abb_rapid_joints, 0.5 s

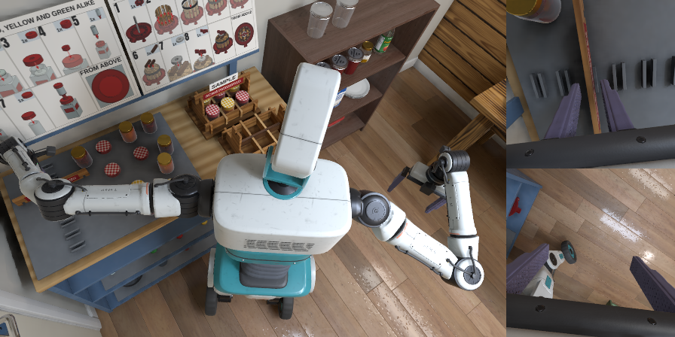R joints -60 56 83 132 -90 114 -140, 190 -484 1007, 0 0 -100, -50 -86 0, 128. L joints 68 101 -94 57 109 -67 -102, 208 784 890, 6 5 -100, -82 -57 -8, 32. Torso joints 399. Base. Camera -311 116 2054, 48 -5 -88, 4 -100 8
T_ROB_R: MoveAbsJ [-60.0,56.3,82.6,132.2,-90.1,114.0,-140.2], vmax, fine, tool0;
T_ROB_R: g_MoveTo 128.0;
T_ROB_L: MoveAbsJ [68.4,101.5,-93.9,57.5,108.6,-66.9,-102.5], vmax, fine, tool0;
T_ROB_L: g_MoveTo 31.7;
Set_torso [398.8];
Set_base [0.0,0.0,0.0];

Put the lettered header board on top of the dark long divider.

T_ROB_L: MoveAbsJ [68.0,100.2,-96.5,56.1,110.8,-64.7,-103.5], vmax, fine, tool0;
